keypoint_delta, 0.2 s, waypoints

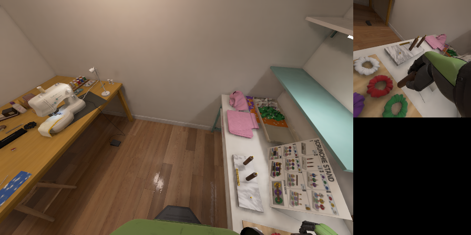R 573 733 -43, -5 100 -2, -22 1 98, 18, tips 15 29 124, 24 62 126, 6 61 126, -10 41 61. Base. Head 5 48. Camera 1641, 0 74 67, 100 0 0

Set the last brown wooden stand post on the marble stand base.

R471500533499501515502500484t500505499i499496499m500499499r500500500 B500500500 E500501
